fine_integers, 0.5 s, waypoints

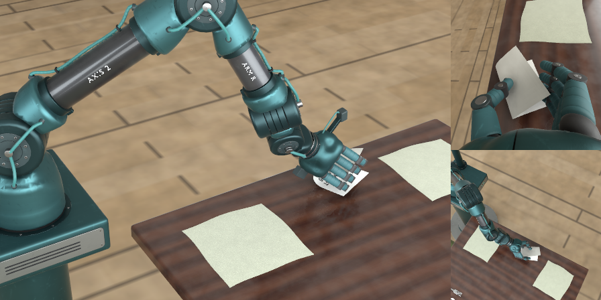R 694 -184 791, 77 9 -63, 5 -100 -8, 47, tips 0 -33 145, 35 32 146, 12 32 147, -12 32 147, -35 32 146. Camera -293 -1259 1730, 45 72 -53, 85 -53 1
69430,-18438,79109,-27538,-193,-12974,4700,0,-3339,14451,3454,3155,14643,1152,3180,14670,-1151,3180,14663,-3454,3175,14647

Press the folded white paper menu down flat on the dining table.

70159,-20005,79310,-27733,-4512,-12635,5653,0,-3904,14448,3454,3673,14641,1151,3710,14667,-1152,3711,14661,-3454,3672,14646
